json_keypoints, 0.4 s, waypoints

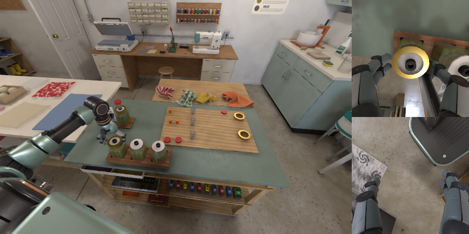R 51 -300 640, -18 -4 -98, 61 78 -15, 126, tips 0 -75 146, 12 74 147, -12 74 147. L 414 487 1000, 0 0 -100, 34 -94 0, 82, tips 0 51 145, 12 -49 147, -12 -49 147. Base. Camera 128 32 1588, 67 26 -69, 37 -93 0
{"right": {"points": [72.5, -294.6, 757.6, 6.6, -356.8, 650.2, 95.6, -242.9, 629.0], "thumb": [0.0, -74.9, 145.6], "index": [11.5, 73.7, 146.7], "middle": [-11.5, 73.7, 146.7]}, "left": {"points": [414.4, 486.9, 1119.6, 431.5, 438.8, 999.6, 397.3, 534.9, 999.6], "thumb": [0.0, 50.6, 145.2], "index": [11.5, -48.5, 146.6], "middle": [-11.5, -48.6, 146.8]}, "base": [0.0, 0.0, 0.000]}

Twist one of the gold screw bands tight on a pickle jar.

{"right": {"points": [72.2, -294.5, 757.6, 6.4, -356.8, 650.2, 95.5, -242.9, 629.0], "index": [11.5, 73.6, 146.8], "middle": [-11.5, 73.6, 146.8]}, "left": {"points": [414.5, 486.5, 1122.4, 428.4, 447.4, 1002.5, 400.6, 525.5, 1002.4], "thumb": [0.0, 37.6, 145.2], "index": [11.5, -37.5, 146.6], "middle": [-11.5, -37.6, 146.8]}}
